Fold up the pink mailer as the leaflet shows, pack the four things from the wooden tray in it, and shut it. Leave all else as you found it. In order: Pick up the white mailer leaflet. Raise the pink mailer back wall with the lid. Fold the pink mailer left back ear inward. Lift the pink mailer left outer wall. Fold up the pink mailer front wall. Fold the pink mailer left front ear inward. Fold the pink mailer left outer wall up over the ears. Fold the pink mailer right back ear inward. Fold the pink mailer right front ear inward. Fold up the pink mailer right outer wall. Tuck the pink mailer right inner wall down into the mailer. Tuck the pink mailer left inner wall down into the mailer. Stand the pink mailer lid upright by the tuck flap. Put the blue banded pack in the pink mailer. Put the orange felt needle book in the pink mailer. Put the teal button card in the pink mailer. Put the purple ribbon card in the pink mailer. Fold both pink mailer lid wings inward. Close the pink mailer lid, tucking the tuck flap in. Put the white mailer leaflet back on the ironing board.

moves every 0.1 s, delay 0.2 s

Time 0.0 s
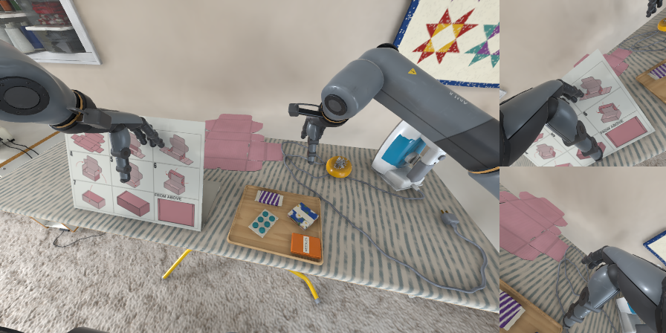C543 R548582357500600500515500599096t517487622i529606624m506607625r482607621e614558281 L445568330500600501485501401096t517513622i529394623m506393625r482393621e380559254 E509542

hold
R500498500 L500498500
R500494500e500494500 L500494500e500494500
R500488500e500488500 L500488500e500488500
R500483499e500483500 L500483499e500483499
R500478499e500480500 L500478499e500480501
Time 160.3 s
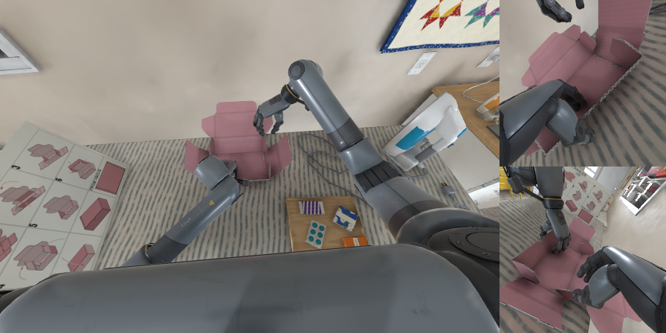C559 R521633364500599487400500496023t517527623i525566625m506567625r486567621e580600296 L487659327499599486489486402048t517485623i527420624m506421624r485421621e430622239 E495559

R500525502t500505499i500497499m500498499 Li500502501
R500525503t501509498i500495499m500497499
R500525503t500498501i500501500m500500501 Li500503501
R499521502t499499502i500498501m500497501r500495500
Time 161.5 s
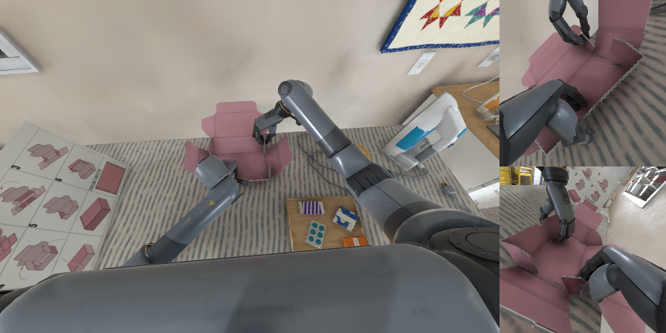C559 R519648365500599487400500496001t517537624i524555625m506555625r487555621e577602295 L487659327499599486489486402048t517485623i526421625m506420625r485421621e430622239 E495559

Rt502518492i499491495m500497497r500496498
R500502499502500500500t504529485i499485492m500494495r500495498
R501501493509500500500t504531484i499483492m500492496
R502501488514500500500i499482491r500495498 Li500502500
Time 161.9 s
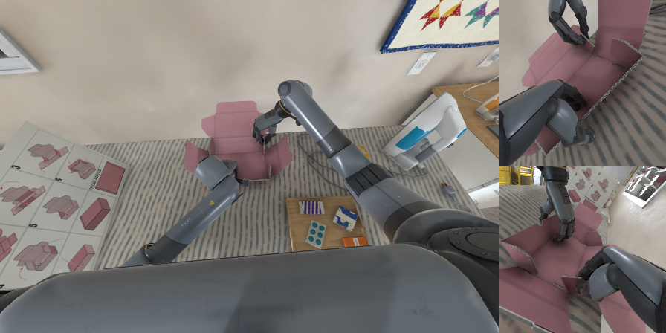C559 R519648365500599489400500496000t517540623i524553624m506554624r487553621e577602294 L487659327499599486489486402048t517485623i526421625m506421625r485421621e430622239 E495559

R502503486515500500500
R501504486514501500500m500491496
R502506487514501500500m500492496
R502507488514500500500
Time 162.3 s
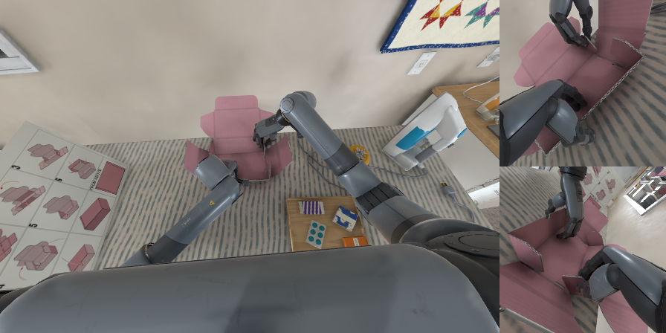C559 R519649360500599511400500496000t516540623i524553624m506554624r487553621e585609282 L487659327499599486489486402047t517485623i526422625m506421624r485421621e430622240 E495559

R502509488514500500500
R502511488514500500500 Lm500500501
R502512488514500500500
R502513491511500500500
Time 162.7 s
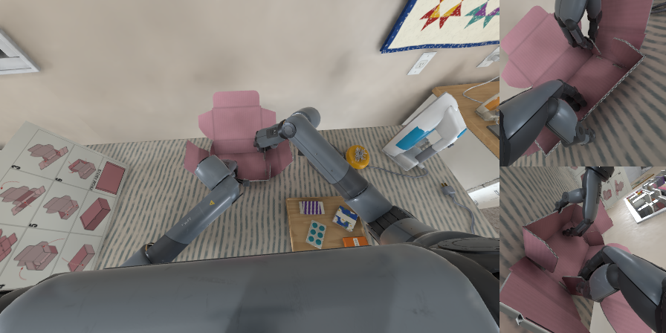C559 R520651356498594534400500496000t516540623i524553624m506553623r487553621e590613269 L487659327499599486489486402048t517485623i526421624m506421624r485421621e430622240 E495559

R502513496 Li500501501
R502513499
R501515501
R502515503t506529486 Li500502500
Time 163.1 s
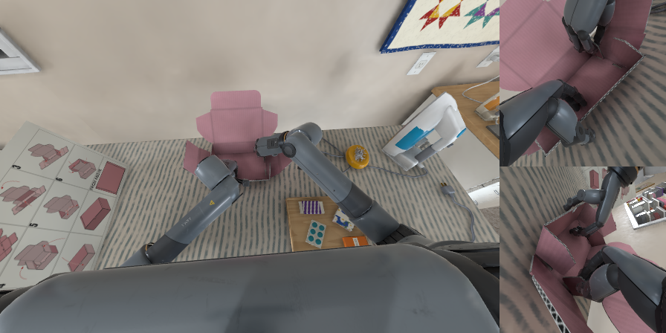C559 R520653354498589545400499496000t516540622i524554624m506553623r487553621e592615263 L487659327499599486489486402048t517485623i527421625m506420625r485421621e430622240 E495559

hold
Lm500502500
Li500504500
Lm500502500
L498509498m500502500
